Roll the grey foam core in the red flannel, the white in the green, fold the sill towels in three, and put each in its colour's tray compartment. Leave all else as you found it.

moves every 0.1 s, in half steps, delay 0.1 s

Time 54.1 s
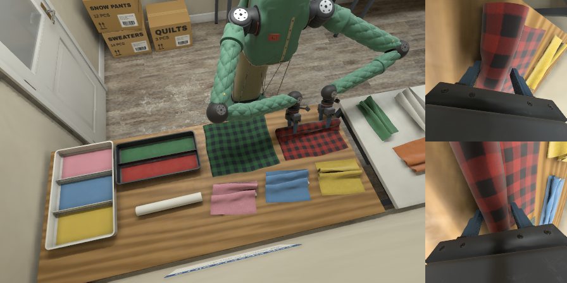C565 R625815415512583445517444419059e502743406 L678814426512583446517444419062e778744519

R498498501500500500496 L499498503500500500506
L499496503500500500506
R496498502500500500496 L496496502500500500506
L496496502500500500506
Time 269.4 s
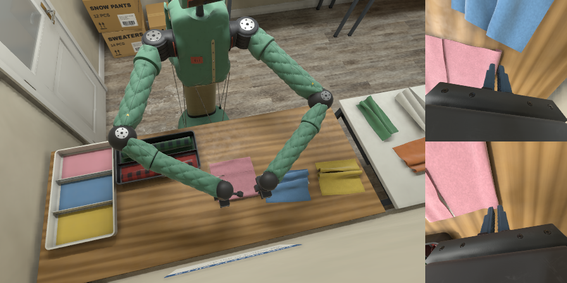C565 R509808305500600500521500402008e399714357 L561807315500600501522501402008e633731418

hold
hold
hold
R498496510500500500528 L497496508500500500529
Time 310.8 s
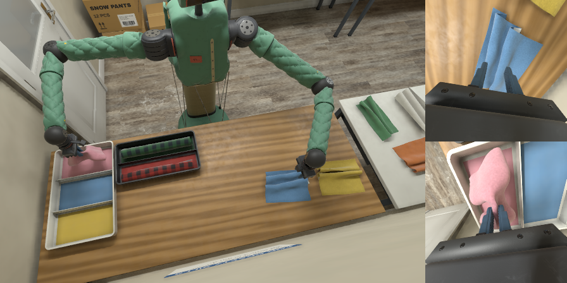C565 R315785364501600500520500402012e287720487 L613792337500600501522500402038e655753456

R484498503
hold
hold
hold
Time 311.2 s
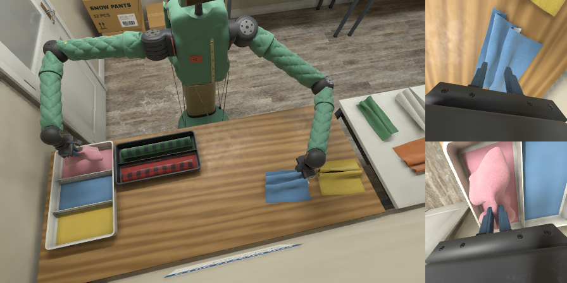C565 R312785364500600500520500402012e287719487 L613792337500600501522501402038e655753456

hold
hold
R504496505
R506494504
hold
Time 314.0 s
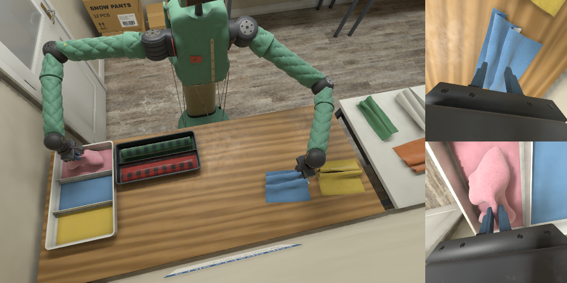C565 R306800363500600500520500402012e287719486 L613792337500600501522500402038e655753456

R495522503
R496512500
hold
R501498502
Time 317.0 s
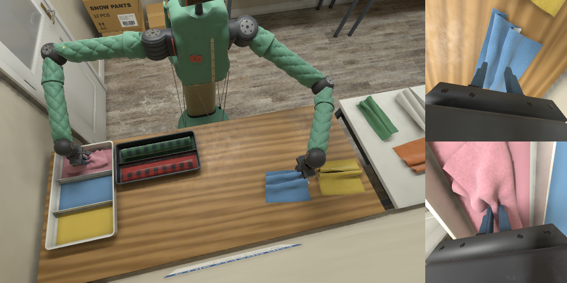C565 R308816363501600500521500402012e287718480 L613792337500600501522500402038e655753456

R499500503501500502540
R499498503500500500540
R501496502498500501534
hold
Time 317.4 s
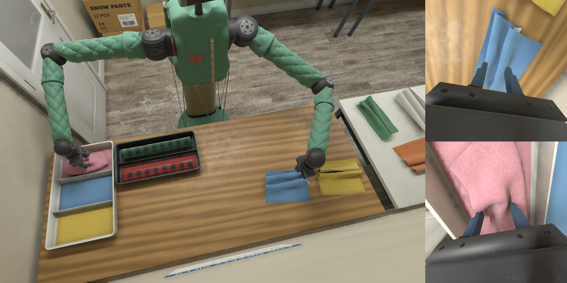C565 R307816363501600500521500402067e287718480 L613792337500600501522501402038e655753456

hold
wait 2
R501500502
hold
hold
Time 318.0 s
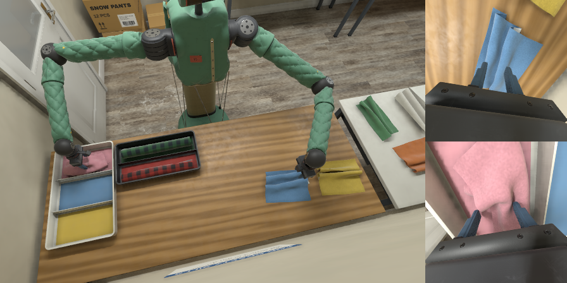C565 R307816363500600499521499402071e287718481 L613792337500600501522500402038e655753456

hold
R501488502
R504478503
R504462503502500499500
R501450502
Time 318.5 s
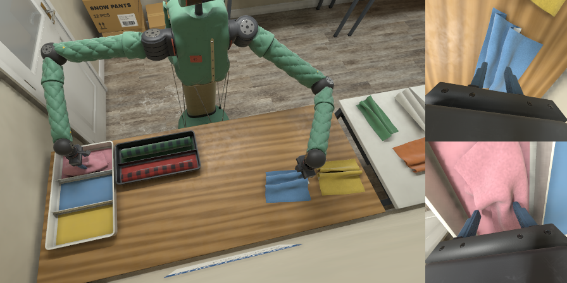C565 R307815363500600500521499402072e287718481 L613792337500600501522501402038e655753456

R503438501
R508434503
R509430500e501504497
R508428498e500506496
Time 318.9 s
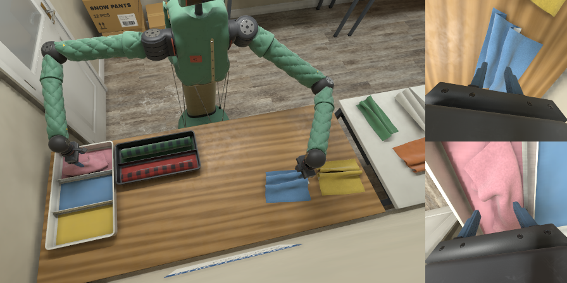C565 R308802363501600500521500402072e287718485 L613792337500600501522500402038e655752456

R508434498e500502491
R509444500e501502488
R508452498
R506468499
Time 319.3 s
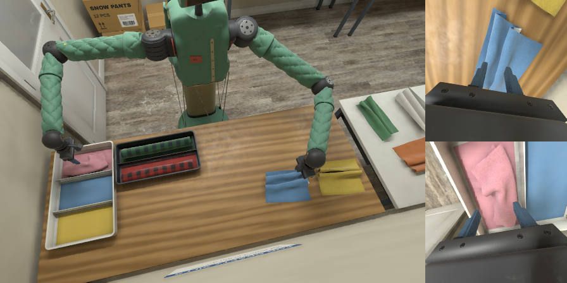C565 R310790362501600500521500402072e287719486 L613792337500600501522500402038e655752456

R505484502
hold
hold
hold
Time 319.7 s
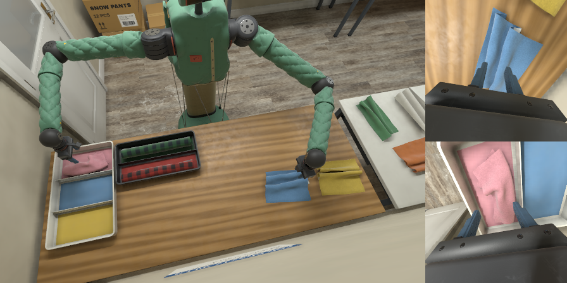C565 R310787362501600500521500402072e287719486 L613792337500600501522500402038e655752456

R502496504500498500500
R503496501
R505496497 B500500498
R511496495 B501500496
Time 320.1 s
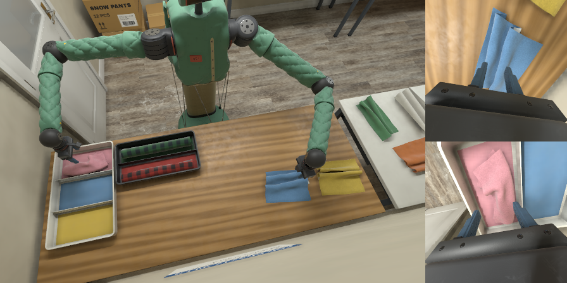C565 R310787362501600500522500402072e287719485 L613792337500600501522500402038e655752456

R515498493500498500500 B501500495
R516498488 B501499494
R518496487500496500500 B501499492
R522496485500496500500 B502499490
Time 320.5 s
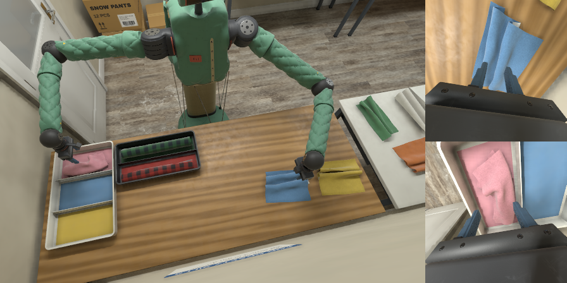C565 R310787362501600501521500402072e286718485 L610792334500600501520501402038e653752452

R526496481500496500500 B502500489
R531496477500496500500 B502499488
R533494476500494500500 B502499486
R536494474498494501500 B503499485
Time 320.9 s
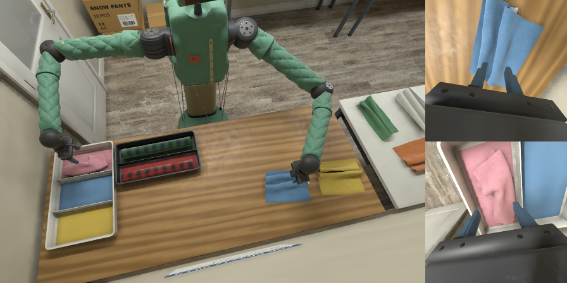C565 R310787362501600501521501402072e285716484 L603792329500600501517501401038e651752446

R537496471498494501500 B503499484
R542496467500492500500 B503499483
R544496466500492500500 B503499481
R547496465500492500500 B504499480
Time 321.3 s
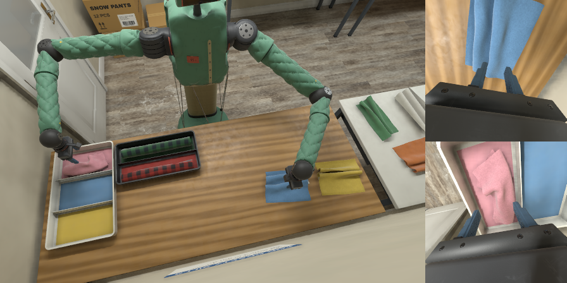C565 R310787362500600501521501402072e284714484 L595792323500600501513501401038e648752439

R549496464500492500500 B504498480
R552496460500492500500 B504498478
R554496459500490500500 B504498477
R552496460500490500500 B504499477
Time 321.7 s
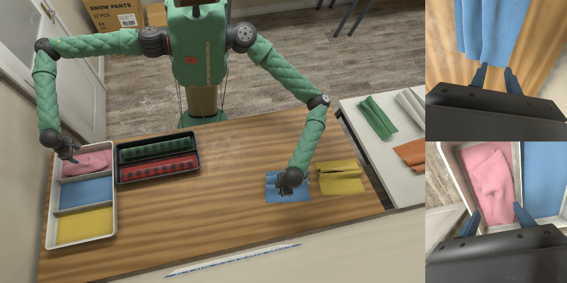C565 R310787362500600501521501402072e282712483 L582792314500600501507501400038e643752427

R558496458498490501500 B504499476
R558496455498490501500 B504498476
R558494455500490500500 B504498475
R558496453500490500500 B504498475
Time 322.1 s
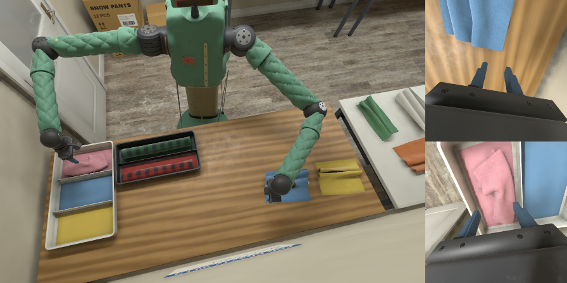C565 R311787362500600501522501402072e281710483 L568792306500600501500501400038e636752414

R560496454499490498500 B505498474
R564496453499490498500 B505498474
R563496451500490500500e515486418 B504499473
R563496451500490500500e516482415 B504498473
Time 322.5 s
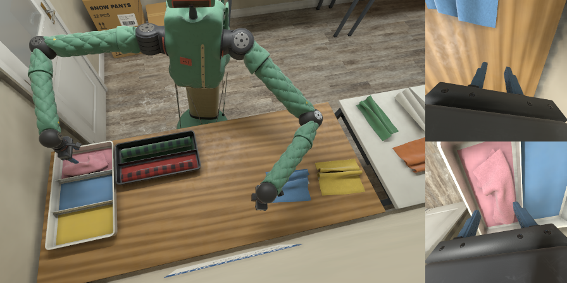C565 R310787362501600501521501402072e279708482 L549792297501600501491501400038e625752398

R562494453498490501500e515486418 B505498474
R560494454498490501500e516488420 B505498474
R562496453500490500500 B504498474
R561496452500490500500 B504498474
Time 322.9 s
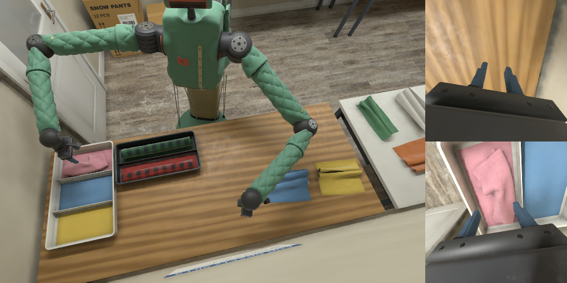C565 R310787362500600501521501402072e278705482 L534792291500600500485500401038e618752388

R560496454500490500500 B505499475
R560494454500490500500 B505499474
R558496455500490500500e517490424 B504498475
R557498456500490500500e517490424 B504498476
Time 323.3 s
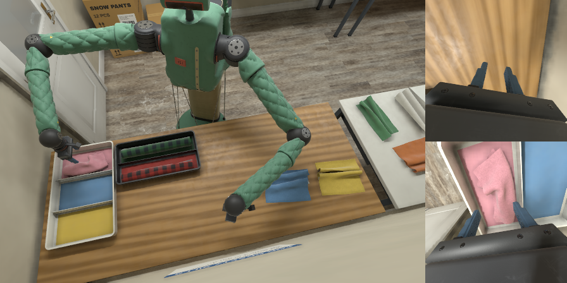C565 R310787362500600501521501402072e277704481 L517792285501600500478501403038e607752376

R556496459498490501500e517492428 B504498477
R554496459498492501500 B504499477
R550498461500492500500 B504499478
R550494461500492500500 B504499479
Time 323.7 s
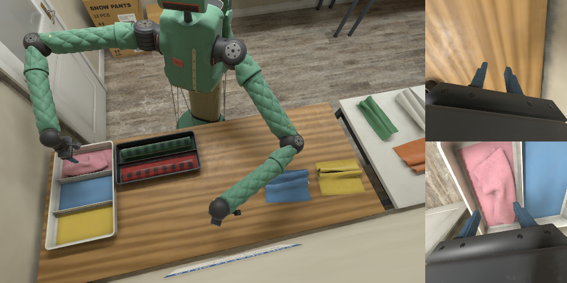C565 R310787362500600501520501402072e277702481 L501792282501600500471501404038e597753366

R547496465500492500500 B503498481
R544496466500492500500 B503498482
R540496468499492498500 B503499482
R537498471499494498500e514498445 B503499483
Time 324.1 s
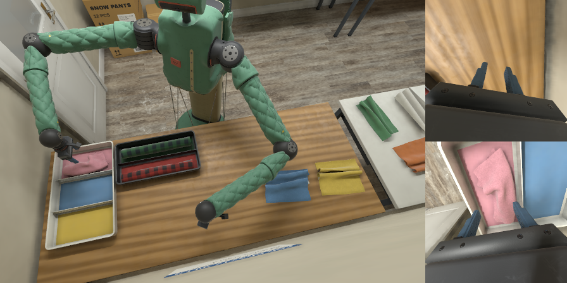C565 R310787362500600501521501402072e277702481 L486792279501600500466501406038e586752357

R536498474500494500500e515494447 B503499485
R533496476498494501500 B502499486
R531498477 B502499487
R524492480500496500500 B502499489
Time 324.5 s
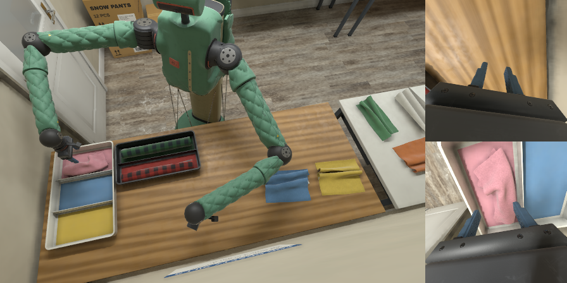C565 R310787363500600501521500402072e277701481 L477792278501600500462501408038e580753352

R523496483500496500500 B502499491
R520498486500496500500 B501500491
R517498490 B501500493
R514496491500498500500 B501500494
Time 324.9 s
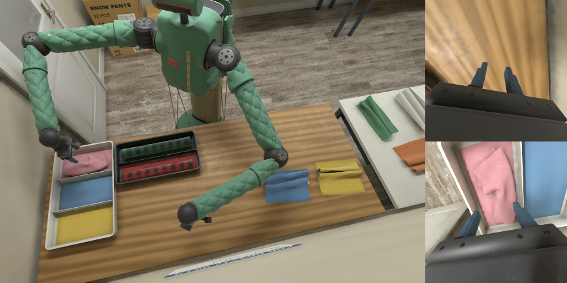C565 R309787363500600501521501402072e277700481 L470792277501600500460501409038e575753349

R510496493 B501500496
R505498497
hold
hold
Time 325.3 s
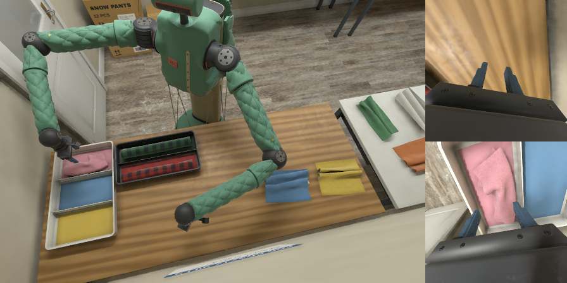C565 R310787362501600501520501402072e277700481 L468792277501600500459501409038e573753347

R501496502500500500470 L500496504500500500504
R501498502 L494496507500506500500
R498500501 L485496511500512500500
R495500498 L474494521500520500500
R492500497 L464492528500526500500
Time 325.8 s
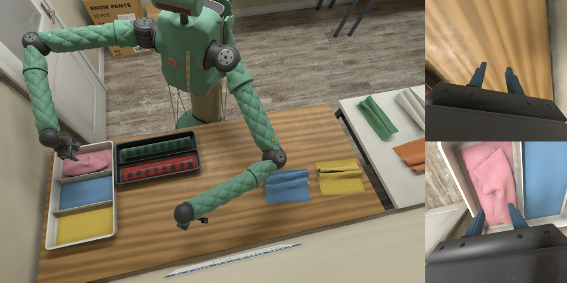C565 R310787362501600501520501402042e277701481 L467792278501600500455501411042e573753347

R492502497 L454490535500532500500
R490502498 L450490539500536500500
R492502497 L446490541500538500500
R492502497 L444492537500536500500
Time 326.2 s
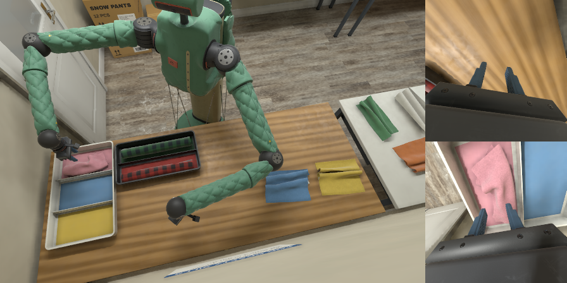C565 R307788361501600501520501402042e277701480 L457790285501600500434501425042e567754344

R492502497 L444490537500536500500e454500482
R491502495 L445488539500538500500
R493502494 L447488538500538500500
R493502494 L447490538501538502500
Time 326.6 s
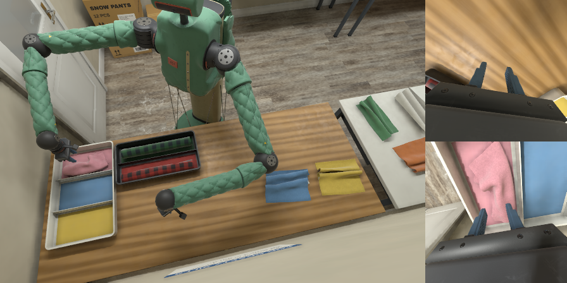C565 R306789360501600501520501402042e277702479 L447789292501600500419501442042e562753342

R491500495 L446490536501538502500
R492500497 L446492536500538500500
R494500496 L446494536500538500500
R494502496 L447494538500538500500
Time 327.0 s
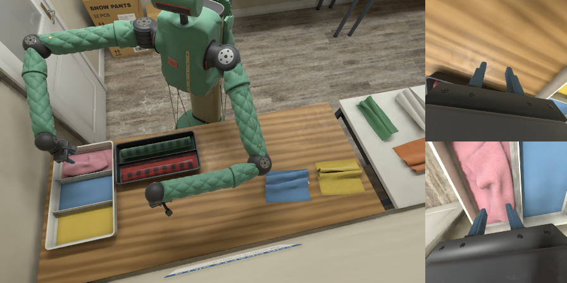C565 R304790359501600501520501402042e277702479 L435788299501600500406501466042e554754340

R493502494 L448492535500536500500
R493500494 L446492536500538500500e446496488
R494500496 L446492536500538500500e446494488
R494502496498498501500 L446492536501538502500
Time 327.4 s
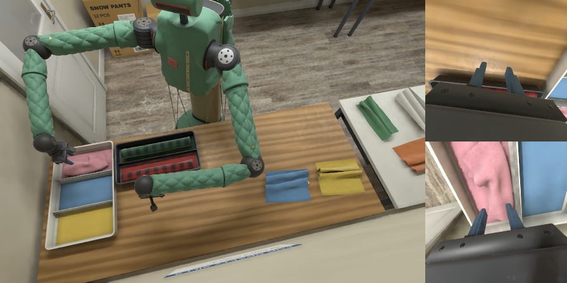C565 R302791357501600501520501402042e278703478 L424787306501600500400501492042e545754337

R492504497 L447494538501536502500
R493500494 L448492535500536500500
R493500494 L447490538500538500500
R493500494 L447490538500538500500
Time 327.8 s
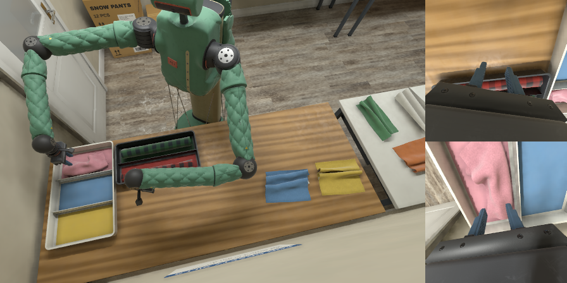C565 R300792356501600500521500402042e278703477 L412786314501600499402501519042e535753336

R493502494 L447490538500538500500
R493500494 L448492535500538500500
R493502494 L451490536501538502500e444492493
R493500494 L449490537501538502500
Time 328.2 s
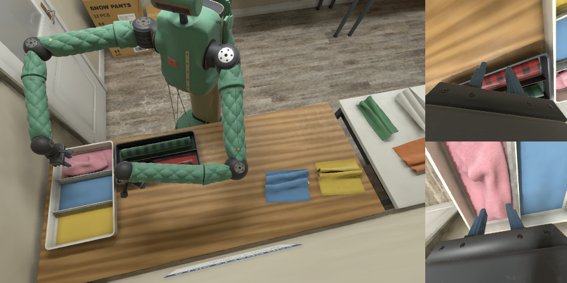C565 R298793355501600500521500402042e278704476 L401785321501600499410501544042e525752334

R494502496 L449488537500538500500
R494500496 L450488534500538500500
R494502496 L451488536498538501500
R494500496 L449490537501536502500
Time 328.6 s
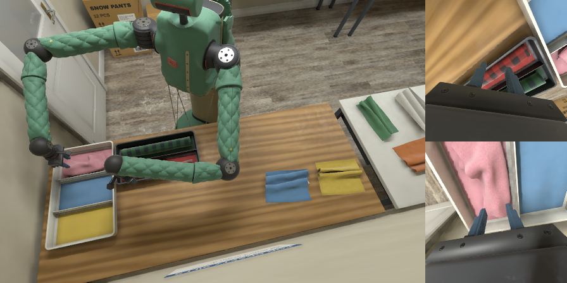C565 R296794354501600500521500402042e278705475 L390783328501600499426501567042e515750333

R494500496 L449492537501536502500
R494500496 L447492538500538500500
R494502496 L446492541498540501500
R493502494e508504474 L442492542500538500500e431488508
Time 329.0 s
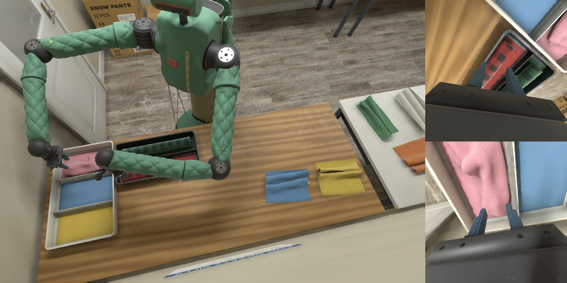C565 R294795353501600500521500402042e279706474 L378782336500600499449501586042e501749334

R493502494 L433498545500536500500e422490512
R496500495 L422504550500534500500e410496515
R495504498 L415518550500526500500e406506522
R494502496 L413522545501518502500
